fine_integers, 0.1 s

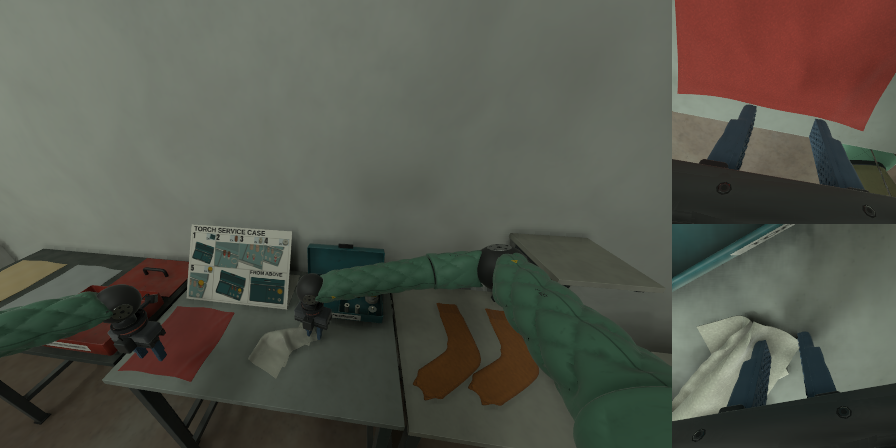R 635 50 18, 0 0 -100, -38 -93 0, 26. L 552 508 74, 0 0 -100, -17 -98 0, 50. Camera 153 2 716, 87 -4 -49, -5 -100 0
63466,4995,1797,30818,-6014,15,2631,55205,50844,7411,31259,-2745,-49,5034

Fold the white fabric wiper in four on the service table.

63466,4989,1683,30820,-6014,20,1831,55210,50814,7428,31259,-2744,-49,5034
